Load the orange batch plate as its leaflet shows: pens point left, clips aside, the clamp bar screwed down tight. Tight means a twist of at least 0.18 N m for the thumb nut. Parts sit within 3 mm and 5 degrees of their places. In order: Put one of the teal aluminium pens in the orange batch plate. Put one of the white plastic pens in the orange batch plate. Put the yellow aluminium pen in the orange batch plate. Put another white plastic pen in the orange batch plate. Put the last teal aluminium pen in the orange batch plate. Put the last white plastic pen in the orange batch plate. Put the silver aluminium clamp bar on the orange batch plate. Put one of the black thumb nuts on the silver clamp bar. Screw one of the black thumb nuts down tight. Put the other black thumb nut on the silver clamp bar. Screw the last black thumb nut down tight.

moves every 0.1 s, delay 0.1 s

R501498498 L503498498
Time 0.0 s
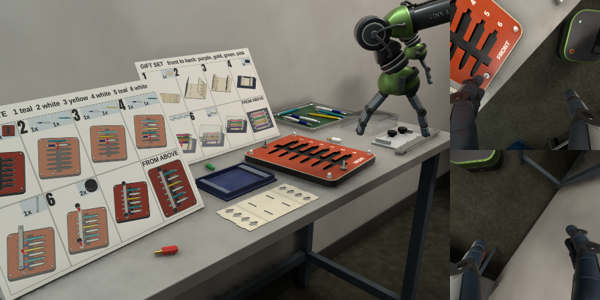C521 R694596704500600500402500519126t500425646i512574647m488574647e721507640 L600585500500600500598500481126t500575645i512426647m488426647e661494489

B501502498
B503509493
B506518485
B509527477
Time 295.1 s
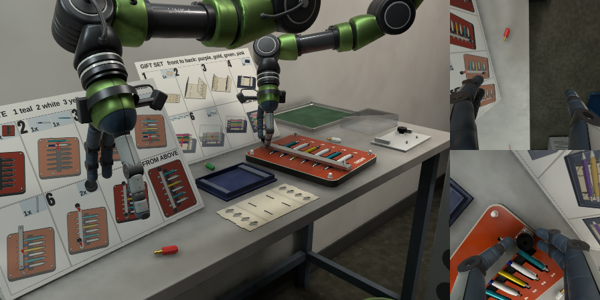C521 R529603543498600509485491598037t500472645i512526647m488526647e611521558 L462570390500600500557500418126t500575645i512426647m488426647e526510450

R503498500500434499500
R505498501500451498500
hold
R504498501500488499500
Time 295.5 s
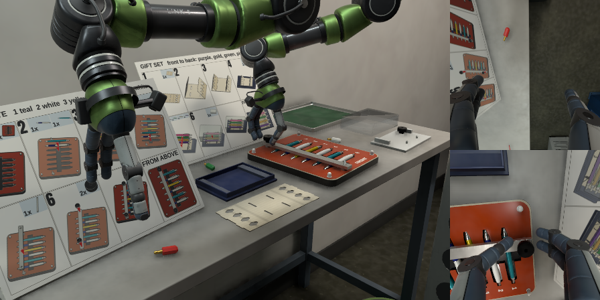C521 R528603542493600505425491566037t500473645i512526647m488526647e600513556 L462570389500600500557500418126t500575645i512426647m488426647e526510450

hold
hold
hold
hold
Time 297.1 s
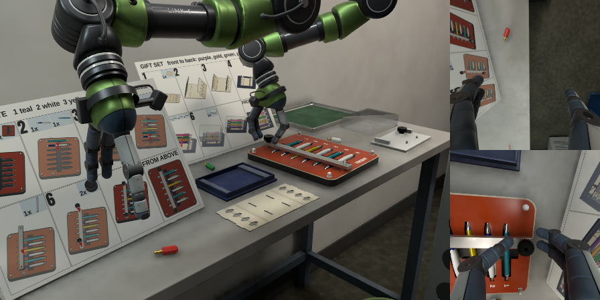C521 R529602543494600504421493561037t500473645i512526647m488526647e599512556 L462570390500600500557500418126t500575645i512426647m488426647e526510450

R510500508498511498500
hold
hold
R502500500
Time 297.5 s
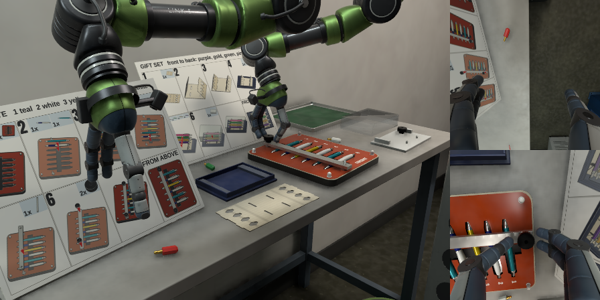C521 R531602545496600503429495570037t500473645i512526647m488526647e602515558 L462570390500600500557500418126t500575645i512426647m488426647e526510450

hold
hold
hold
hold
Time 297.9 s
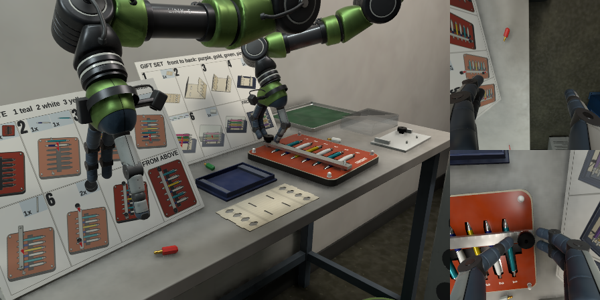C521 R531602545497600503430496571037t500473645i512526647m488526647e602515558 L462570390500600500557500418126t500575645i512426647m488426647e526510450

hold
Rt500504501i500494500m500494500
R501499500
Rt500505500i500494500m500494500
Rt500506500i500494500m500494500
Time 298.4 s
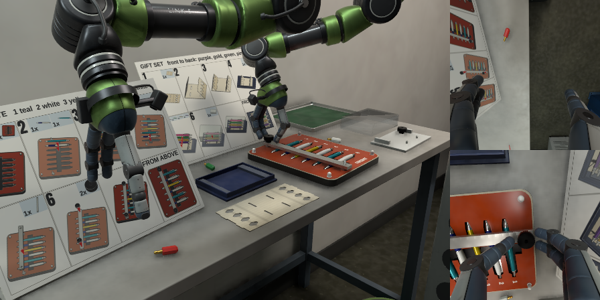C521 R531602545497600503430496571030t500475646i512523647m488522647e602515558 L462570390500600500557500418126t500575645i512426647m488426647e526510450

Rt500506500i500494500m500494500
Rt500506500i500494500m500494500
Rt500501500i500497500m500499500
Rt500506498i500496498m500495498
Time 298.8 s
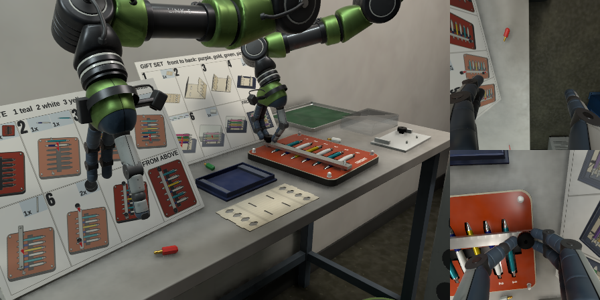C521 R531602545497600503430496571020t500480646i512517647m488517648e602515558 L462570390500600500557500418126t500575645i512426647m488426647e526510450

R502499500t500511496i500492497m500492497
Rt500514494i500490496m500489496
Ri500490496
Rt500514495i500489496m500489496
Rt500513495
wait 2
R501498500500509500500
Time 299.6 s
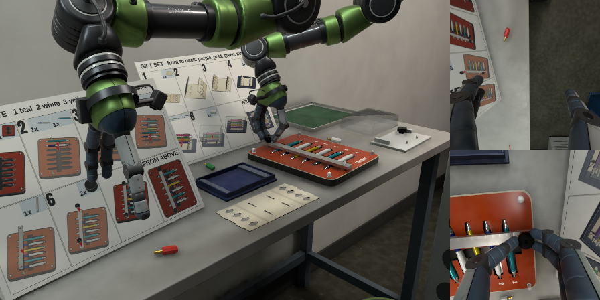C521 R531602545497600503430496571017t500482645i512517647m488516647e602515558 L462570390500600500557500418126t500575645i512426647m488426647e526510450

R501498500500519500500
R501498500500528500500
R501499500500531500500
R501499500500532500500
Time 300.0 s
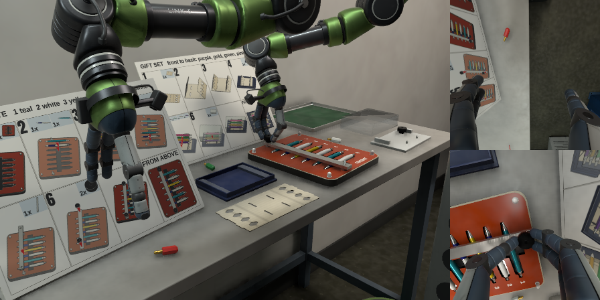C521 R531602545497600504444496583017t500482645i512516647m488516647e604516558 L462570390500600500557500418126t500575645i512426647m488426647e526510450

R501499500500532500500
R501498500500533501500
R501498500500531501500
R501498500500523501500
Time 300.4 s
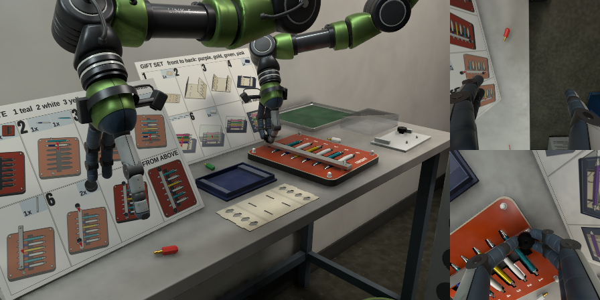C521 R531602545499600505476495597017t500482645i512516647m488516647e610521559 L462570390500600500557500418126t500575645i512426647m488426647e526510450

hold
hold
hold
hold
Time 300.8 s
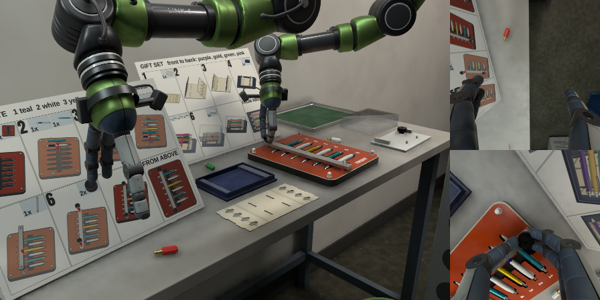C521 R531602545499600505491495599017t500482645i512516647m488516647e614523559 L462570390500600500557500418126t500575645i512426647m488426647e526510450

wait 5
R501498500500513500500
R500498500500526500500
R500498501499537500500
R500498501499542501500
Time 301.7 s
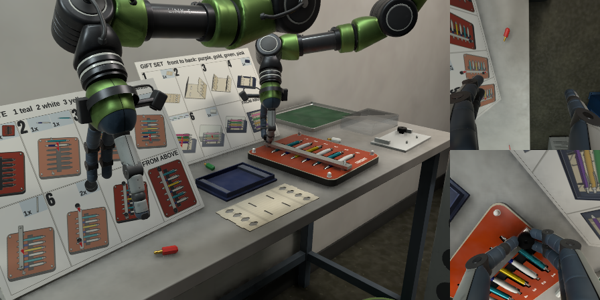C521 R531602545500600505501495600017t500482645i512516647m488516647e616524559 L462570390500600500557500418126t500575645i512426647m488426647e526510450

R501498501499543501500
R501497501500541501500
R501497501500530501500
R501497500500518501500
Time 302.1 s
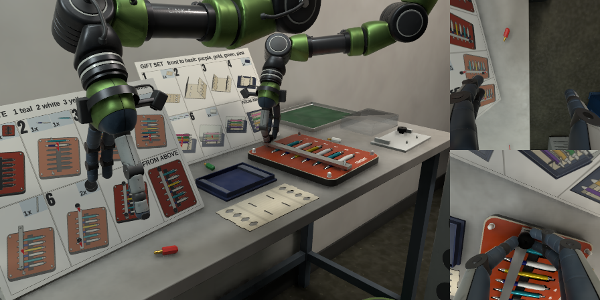C521 R531602545502600504544496590017t500482645i512516647m488516647e623528559 L462570390500600500557500418126t500575645i512426647m488426647e526510450

hold
hold
hold
hold
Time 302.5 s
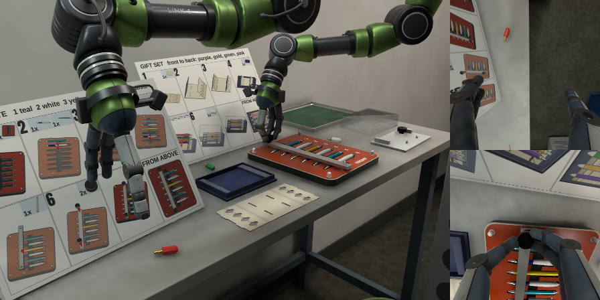C521 R531602545502600504558496582017t500482645i512516647m488516647e625529559 L462570390500600500557500418126t500575645i512426647m488426647e526510450

R501498500500513500500
R501498500500526500500
R501498500500537500500
R501497500500541500500
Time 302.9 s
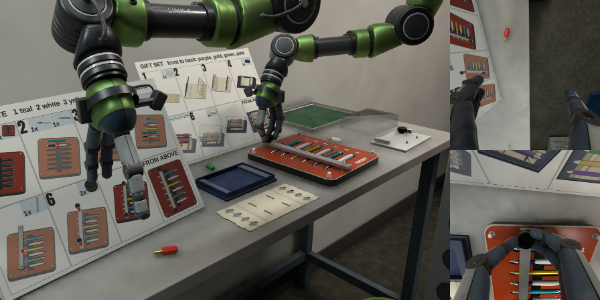C521 R531602545503600503565496576017t500482645i512516647m488516647e626529558 L462570390500600500557500418126t500575645i512426647m488426647e526510450

R501498500500542501500
R500498500500541501500
R500498500500530501500
R500498500500518501500
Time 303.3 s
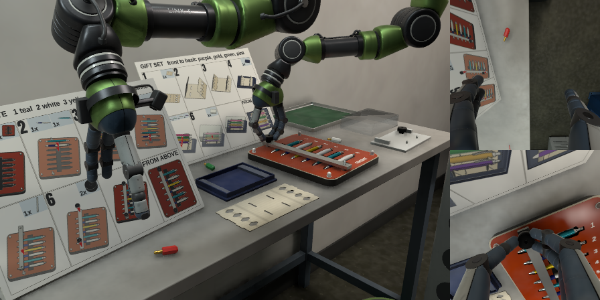C521 R531602545504600502591495541017t500482645i512516647m488516647e630531557 L462570390500600500557500418126t500575645i512426647m488426647e526510450

hold
hold
hold
Rt500512496i500489496m500488496
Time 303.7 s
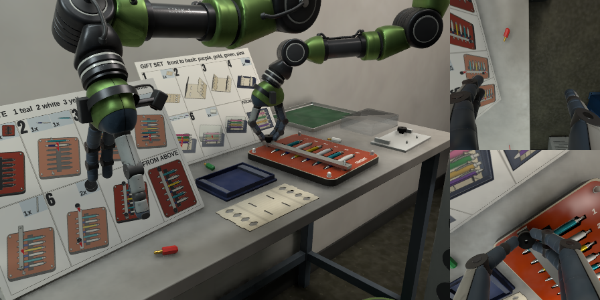C521 R531602545504600502596496526017t500483645i512516647m488517647e631531556 L462570390500600500557500418126t500575645i512426647m488426647e526510450

R501498499t500509497i500492497m500491497
R501497499t500503499i500497499m500497499
R501497499500497500500t500499500i500501500m500501500
R502497499500483500500t500498500i500502500m500502500
R502497499500467500500t500497500i500503500m500503500
R503498499500453500500t500496500i500503500m500504500
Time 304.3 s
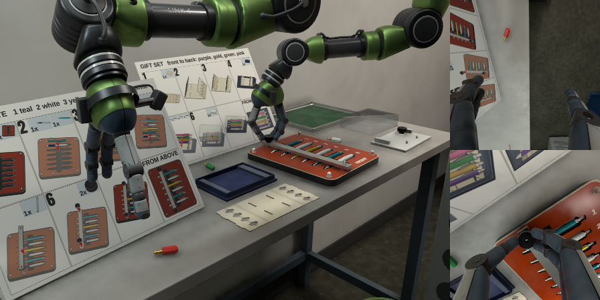C521 R530602545504600502595496530021t500481645i512519647m488519647e630531557 L462570390500600500557500418126t500575645i512426647m488426647e525510450

R502499499500446500500t500492500i500508499m500507499
R502499500499444500500t500494500i500506499
R501499500499443500500
R501500500499443500500m500501500
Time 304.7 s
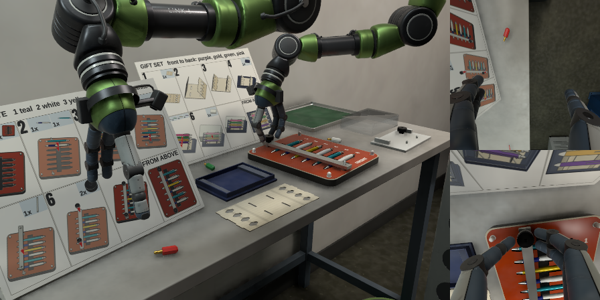C521 R531602545503600504568495573033t500474645i512524646m488525647e627529558 L462570389500600500557500418126t500575645i512426647m488426647e526510450

R501500499499446500500
R502500499499460500500
hold
hold
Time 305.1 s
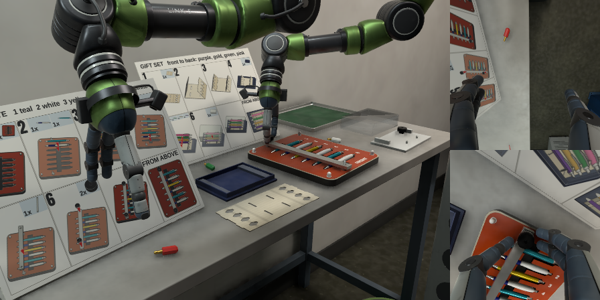C521 R531602545500600505517495598036t500473645i512526646m488526647e619526559 L462570390500600500557500418126t500575645i512426647m488426647e526510450

hold
hold
R501499500
hold
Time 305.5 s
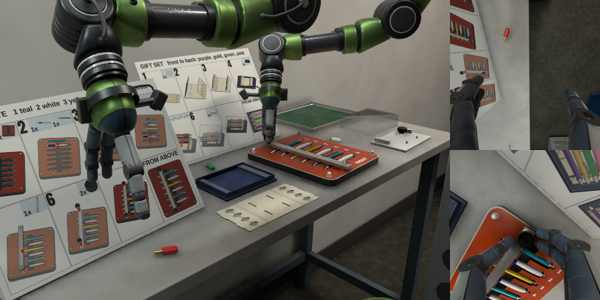C521 R531602545500600504509496600036t500473645i512526646m488526647e617525560 L462570390500600500557500418126t500575645i512426647m488426647e526510450

hold
R501500500
hold
R501500500
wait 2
Rt500504500i500497500m500496500
Rt500505500i500496500m500495500
Rm500495500
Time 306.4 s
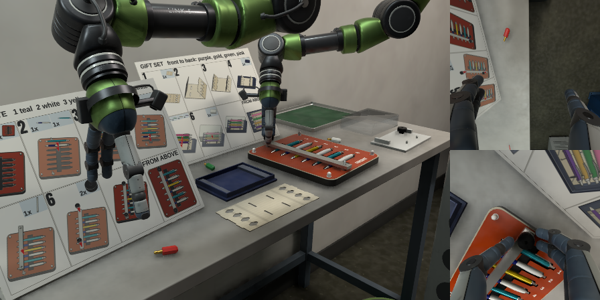C521 R531602545500600504509496599033t500475645i512525646m488524647e617525560 L462570390500600500557500418126t500575645i512426647m488426647e526510450

Rt500505500i500496500m500495500
Rt500505500i500496500m500495500
Rt500505500i500496500m500495500
Rt500502500i500496500m500495500
